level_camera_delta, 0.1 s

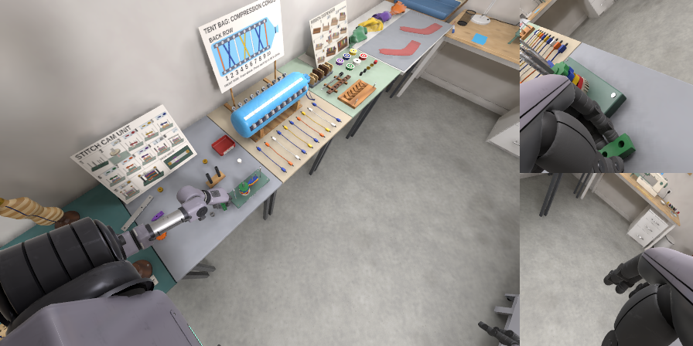R 509 587 -156, 0 100 0, 71 0 71, 96, tips 15 -12 123, 26 105 124, 5 106 125, -16 106 122, -40 102 103. L -174 899 300, 0 100 -1, -89 -1 -46, 14, tips 15 -31 124, 22 -59 126, 5 -60 125, -12 -42 56, -28 -39 52. Base. Head 45 62. Camera 916, 0 88 47, 100 0 0

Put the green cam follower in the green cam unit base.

R500500500 L499484500500500500487t501489497i499507498m500505498r500499499l500499499 B500500500 E501499
